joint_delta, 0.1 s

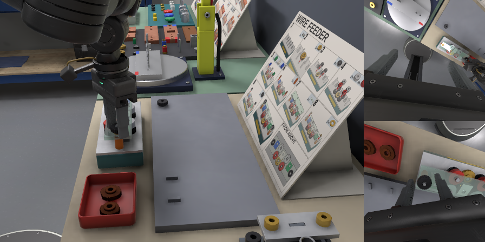R joints 64 61 -84 129 -85 -20 144, 346 -365 96, -1 0 -100, -21 98 0, 44. L joints 141 -4 -119 96 -51 48 -167, 457 -10 447, 0 0 -100, 0 -100 0, 110. Torso joints 864. Camera 196 -1110 504, 33 82 -47, 93 -38 -2

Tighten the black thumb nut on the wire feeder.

R500500500500500499415500
